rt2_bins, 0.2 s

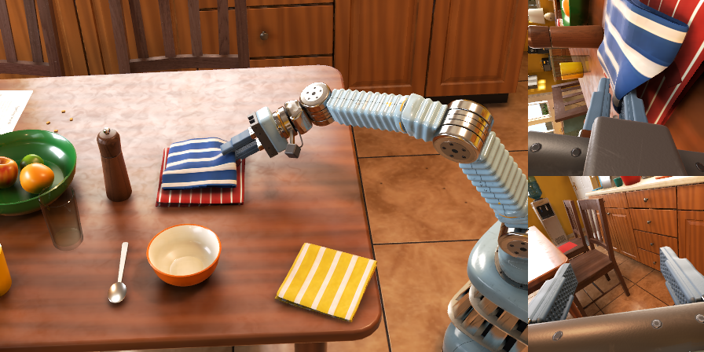R 307 -278 200, 98 18 -7, 18 -98 -8, 94. L 594 587 67, 51 75 -41, -30 -28 -91, 16. Camera -478 1533 1195, 55 -54 -64, -72 -69 -4

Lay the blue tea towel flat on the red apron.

0 128 128 128 128 128 128 0 126 127 125 128 128 128 254
